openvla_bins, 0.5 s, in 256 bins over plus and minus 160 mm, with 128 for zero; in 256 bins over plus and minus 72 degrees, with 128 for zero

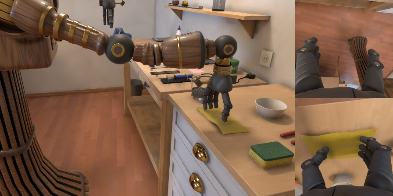R 257 46 856, 2 91 42, -25 -40 88, 80, tips 0 -49 145, 23 48 147, 0 48 147, -23 48 147. L -226 -447 1401, -1 91 41, 25 40 -88, 126, tips 0 76 145, 23 -74 147, 0 -74 147, -23 -74 147. Camera 1315, 1 -91 -41

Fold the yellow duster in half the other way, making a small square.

128 134 131 128 128 128 161 128 128 128 128 128 128 128 128 128 128 128 128 128 128 128 128 128 128 255 128 128 128 128 128 128 128 128 128 128 128 128
